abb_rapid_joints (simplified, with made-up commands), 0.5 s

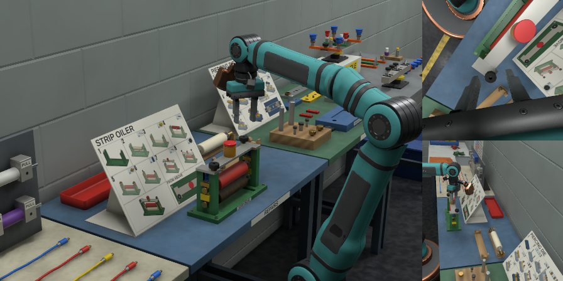R joints 32 -25 110 0 96 20, 340 -171 1071, 0 0 -100, 78 62 0, 46. Base. Camera -169 1783 1724, 28 -90 -34, -95 -30 0
MoveAbsJ [31.8,-25.4,109.8,0.3,95.7,19.6], v10, fine, tool0;
g_MoveTo 46.0;
Set_base [0.0,0.0,0.0];

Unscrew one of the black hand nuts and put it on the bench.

MoveAbsJ [33.6,-24.3,111.2,0.1,93.0,55.6], v60, fine, tool0;
